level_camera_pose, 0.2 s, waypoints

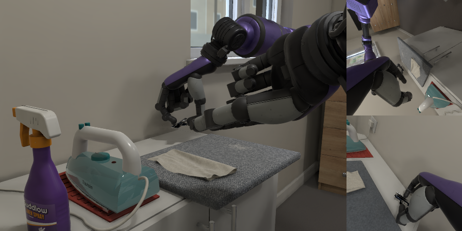R 29 245 1046, 0 100 1, -95 0 32, 18, tips 29 51 196, 30 113 198, 11 78 113, -18 73 101, -38 72 92. L 72 133 570, -83 38 41, -51 -20 -84, 23, tips 26 -47 218, 26 -116 219, 11 -77 130, -17 -70 116, -38 -68 104. Camera 1112, 0 20 98, 100 1 0
R507561511500600501405500532018t500500500i500500500m500500500r500500500l500500500 L518533392417538541449480416023t500500500i500500500m500500500r500500500l500500500

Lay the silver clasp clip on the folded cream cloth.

R508560506500600500402500519003t500503499i501496499l501500500 Li500499500r500499500l501500499
